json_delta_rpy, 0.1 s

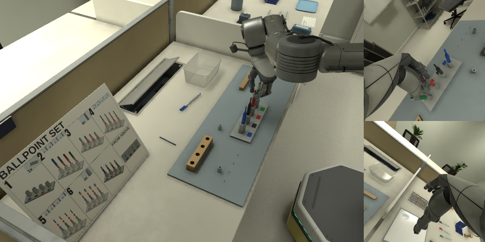R 604 -320 417, 0 0 -100, 100 0 0, 104, tips 9 -10 133, 25 112 135, 7 113 135, -11 113 131. L 572 170 134, 15 -6 -99, 90 -41 16, 13, tips 16 -36 134, 26 -66 136, 6 -63 134, -11 -46 61. Base. Camera 394 1125 865, 33 -65 -69, -89 -46 1

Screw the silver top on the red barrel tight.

{"left": {"position": {"x": -0.7, "y": 0.4, "z": -1.7}, "rotation": {"roll": 0.2, "pitch": -0.3, "yaw": 12.7}, "grip": 0.20, "index": {"index_x": -1.1, "index_y": 0.1, "index_z": 0.0}, "ring": {"ring_x": 0.0, "ring_y": 1.3, "ring_z": 1.8}}}
